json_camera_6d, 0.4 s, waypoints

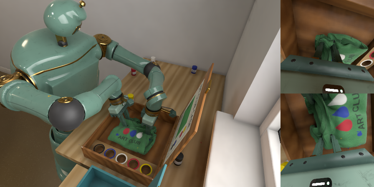R -68 136 846, 28 83 49, -42 56 -72, 27. L 42 168 806, -8 76 64, -42 56 -72, 27. Base. Camera 672, 1 -78 -63
{"right": {"position": [-0.068, 0.136, 0.846], "rotation": [0.866, 0.004, -0.500, -0.415, 0.562, -0.715], "gripper": 0.027}, "left": {"position": [0.042, 0.168, 0.806], "rotation": [0.905, 0.326, -0.274, -0.418, 0.560, -0.715], "gripper": 0.027}, "base": [0.000, 0.000, 0.000]}

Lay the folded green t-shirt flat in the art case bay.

{"right": {"position": [-0.065, 0.133, 0.851], "rotation": [0.866, 0.004, -0.500, -0.415, 0.562, -0.715], "gripper": 0.037}, "left": {"position": [0.045, 0.165, 0.811], "rotation": [0.905, 0.326, -0.274, -0.418, 0.560, -0.715], "gripper": 0.037}, "base": [0.000, 0.000, 0.000]}
